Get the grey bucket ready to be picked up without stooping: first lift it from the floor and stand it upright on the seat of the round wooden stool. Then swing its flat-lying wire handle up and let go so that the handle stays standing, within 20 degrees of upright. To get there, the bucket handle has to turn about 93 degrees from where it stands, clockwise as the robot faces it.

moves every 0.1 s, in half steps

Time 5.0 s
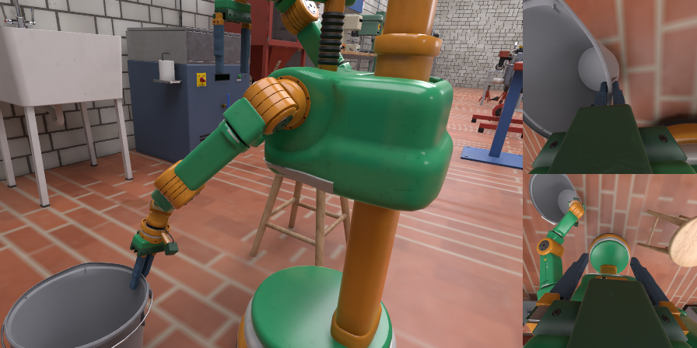C520 R485513441501600500556500583080e525478461 L428645412469594488557529577009e467559383

L503472500
L502452501
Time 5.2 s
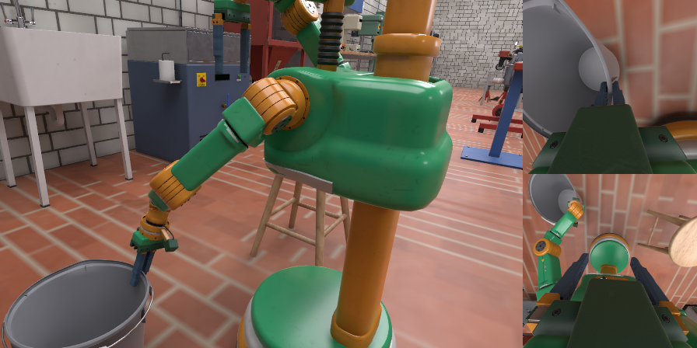C520 R485513441501600500556499583080e525478461 L428641412469595488558528577009e466559380

L505438507
L509442512
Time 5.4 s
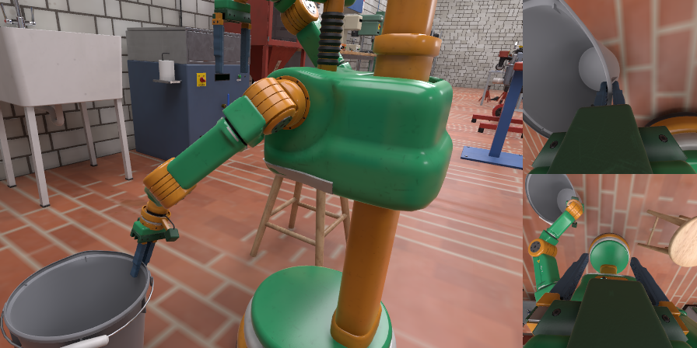C520 R485513441501600500556500583080e525477461 L429634414469594488558528577009e464557378

L510454513
L507474511
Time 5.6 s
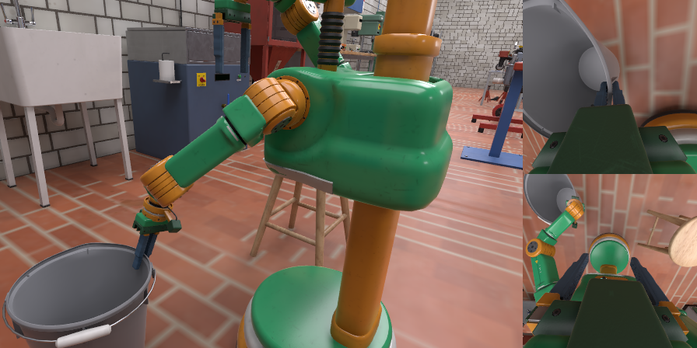C520 R485513441501600500556500583080e525477461 L430630415469594488557528577009e463555377

hold
hold
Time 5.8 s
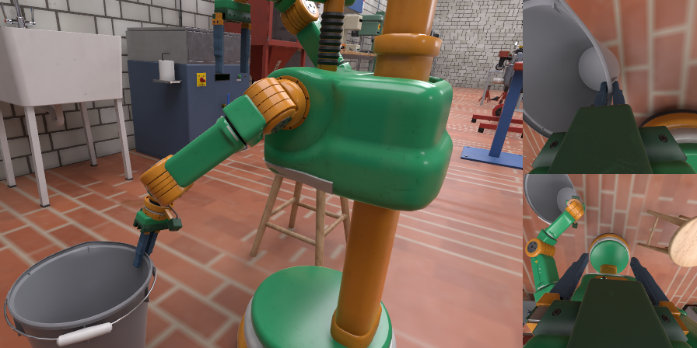C520 R485513441501600500556500583080e525477461 L430630416469594489558528577009e463555377

hold
L522496515496506502500e500500513
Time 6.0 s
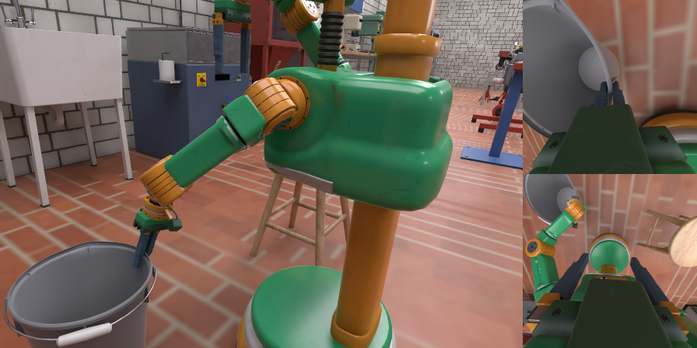C520 R485513441501600500556500583080e525477461 L431630416469594488558528576009e463555377

L546498532496514502500
L567500545499522502500
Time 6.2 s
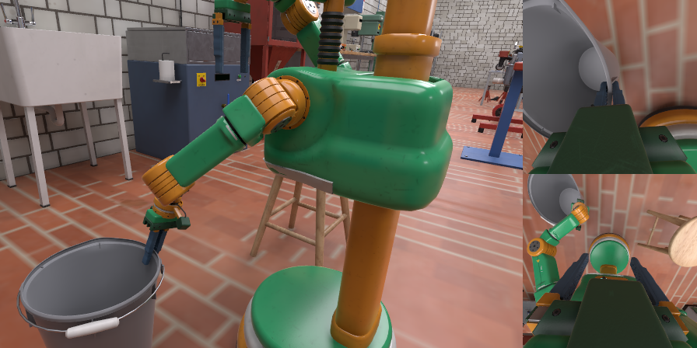C520 R485513441501600500556500583080e525477461 L437631420468594490563529572009e463556378

L581504556498526499500
L587504564498528499500
